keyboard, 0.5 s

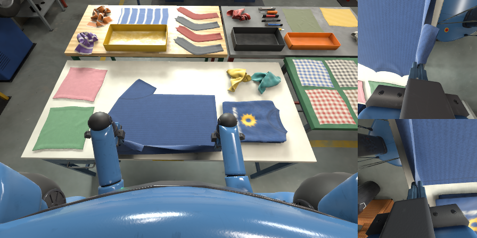R 203 826 274, 0 99 -17, 1 17 99, 4. L -282 739 275, -1 100 5, -2 5 -100, 4. Base. Head 0 62. Camera 1690, 0 88 47, 100 0 0

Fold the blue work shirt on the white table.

R> d1 f4 w24 k6 x3 L> d1 f12 w69 k3 x3
